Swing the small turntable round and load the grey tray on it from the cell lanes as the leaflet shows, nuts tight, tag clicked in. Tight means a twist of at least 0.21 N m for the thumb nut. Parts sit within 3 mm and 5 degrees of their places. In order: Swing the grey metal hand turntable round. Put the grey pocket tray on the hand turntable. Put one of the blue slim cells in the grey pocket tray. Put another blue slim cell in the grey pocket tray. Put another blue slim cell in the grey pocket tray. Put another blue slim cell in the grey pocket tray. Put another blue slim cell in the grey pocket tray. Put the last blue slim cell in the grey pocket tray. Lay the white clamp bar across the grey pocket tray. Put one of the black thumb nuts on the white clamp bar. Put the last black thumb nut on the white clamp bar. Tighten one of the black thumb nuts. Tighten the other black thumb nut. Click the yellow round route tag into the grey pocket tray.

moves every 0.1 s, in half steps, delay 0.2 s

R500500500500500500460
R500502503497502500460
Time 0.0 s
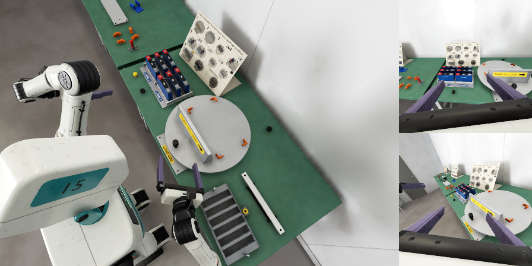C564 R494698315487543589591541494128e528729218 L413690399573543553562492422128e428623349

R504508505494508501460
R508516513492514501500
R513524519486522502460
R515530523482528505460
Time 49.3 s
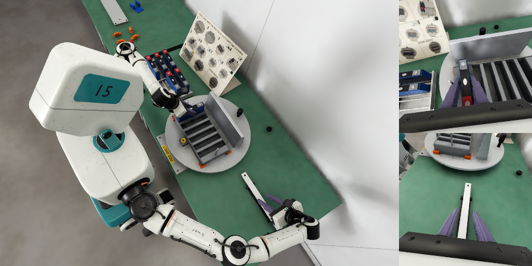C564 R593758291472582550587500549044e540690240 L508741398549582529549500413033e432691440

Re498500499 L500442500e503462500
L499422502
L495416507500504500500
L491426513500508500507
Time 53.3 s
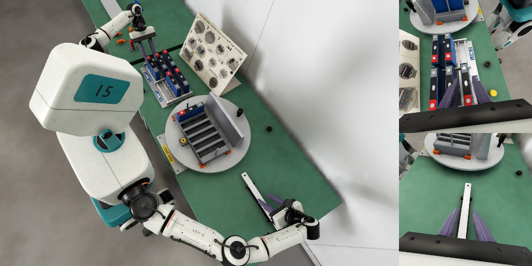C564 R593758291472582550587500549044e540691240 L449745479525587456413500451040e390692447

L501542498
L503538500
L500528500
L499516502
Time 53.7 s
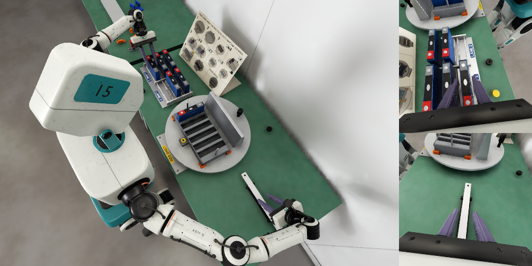C564 R593758291472582550587500549044e540691240 L449753479525587456413500451040e390695447

hold
L500500500
L500500500500498500460
hold
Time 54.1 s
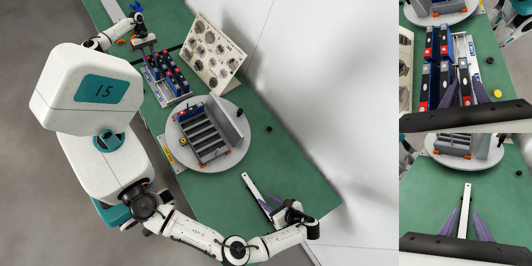C564 R593758291472582550587500549044e540691240 L449755479525587456413500451040e390696446

hold
hold
hold
hold
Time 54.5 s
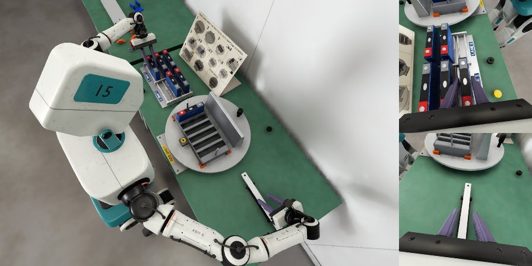C564 R593758291472582550587500549044e540691240 L449755479525587457413500450027e390696446

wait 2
L500484500
L500466500
L501432498
L502404497
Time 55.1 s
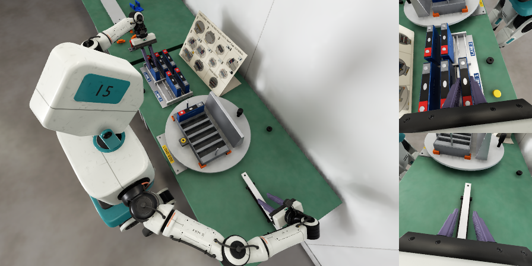C564 R593758291472582550587500549044e540691240 L449753479524587457413499450027e390695446

L507396493501496498500
L514404483501492498500
L523418467498486499500
L532430454498480499500
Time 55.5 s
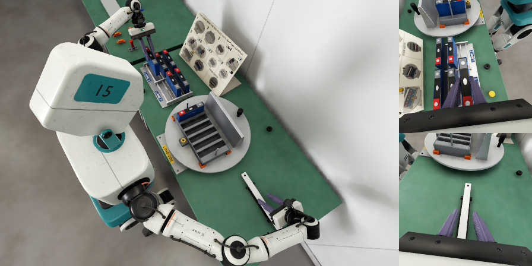C564 R593758291472582550587500549044e540691240 L450733478526587458415500447027e388689447

L542444441498472499500
L548452431500468497500
L552458426498466499500
L553458425497464498500
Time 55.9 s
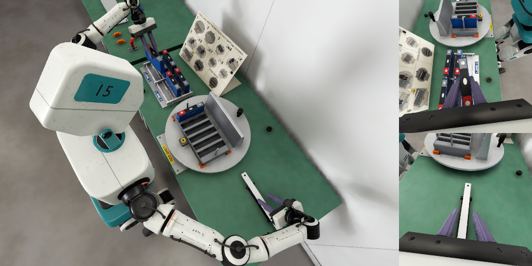C564 R593758291472582550587500549044e540691240 L459722465534587465427500431027e381687445

L555460426497464498500e480490493
L555460426498464499500e492486497
L555460426498464499500
L555460426498464499500
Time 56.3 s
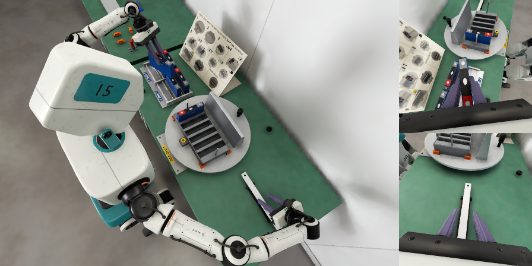C564 R593758291472582550587500549044e540691240 L471714449542587475449500414027e377685444

L552462426500464497500
L552468426500464497500
L552476426498464499500
L552480426498464499500
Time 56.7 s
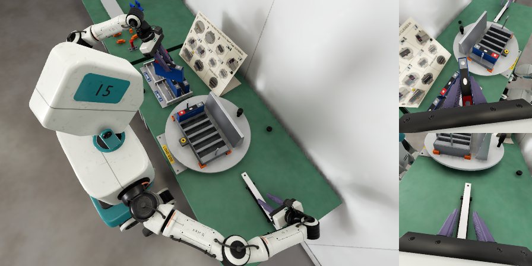C564 R593758291472582550587500549044e540691240 L482707433548587488474501403027e383683445

L549486427498464499500
L549488427498464499500
L549488427498464499500e587464495
L549488427497466498500e591458486
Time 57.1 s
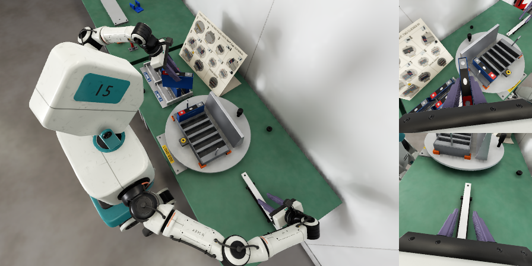C564 R593758291472582550587500549044e540691240 L494705417549587502502501400027e399678447

L548486426500466497500e598456476
L546488427500464497500e603456465
L544494431498466499500e599460457
L541504436498470499500e589468453
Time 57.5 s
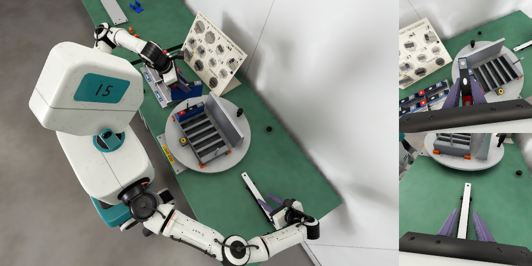C564 R593758291472582550587500549044e540691240 L504704401548587515529501404027e421668441

L531522449500474497500e572486460
L525542461500480497500e555502470
L513564478500488500500e535518485
L505576489e520530497
